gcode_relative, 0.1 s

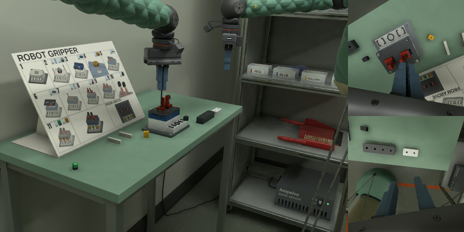R 666 -54 991, 0 0 -100, 68 -73 0, 30. L 659 247 952, 0 0 -100, 28 96 0, 3. Base. Camera -242 906 1224, 74 -59 -32, -61 -79 4

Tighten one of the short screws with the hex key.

T2 G91 G1 X0.0 Y0.3 Z0.4 A0.0 B0.0 C11.4 S0.0
